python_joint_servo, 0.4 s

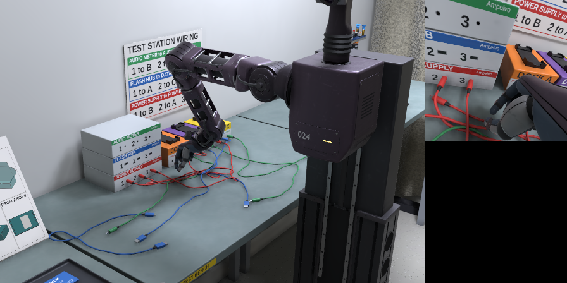R joints 2 96 -117 108 -27 -62 -116, -15 -570 895, 39 -17 -91, -41 -91 0, 1, tips 13 29 103, 14 48 104, 5 37 61, -8 34 55, -18 33 49. Torso joints 772. Base. Camera 1205 548 1642, -73 -58 -37, -62 78 1
arm.servo_j([0.027, 1.675, -2.038, 1.877, -0.464, -1.077, -2.029])
arm.gripper.move(0.001)
arm.move_thumb(0.013, 0.029, 0.103)
arm.move_index(0.014, 0.048, 0.104)
arm.move_middle(0.005, 0.037, 0.061)
arm.move_ring(-0.008, 0.034, 0.055)
arm.move_little(-0.018, 0.033, 0.049)
torso.move(0.772)
base.move(0.000, 0.000, 0.000)

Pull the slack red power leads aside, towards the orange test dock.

arm.servo_j([0.030, 1.667, -2.033, 1.860, -0.466, -1.067, -2.032])
arm.gripper.move(0.007)
arm.move_thumb(0.013, 0.025, 0.104)
arm.move_index(0.013, 0.053, 0.105)
arm.move_middle(0.005, 0.037, 0.062)
arm.move_ring(-0.008, 0.034, 0.056)
arm.move_little(-0.018, 0.033, 0.050)
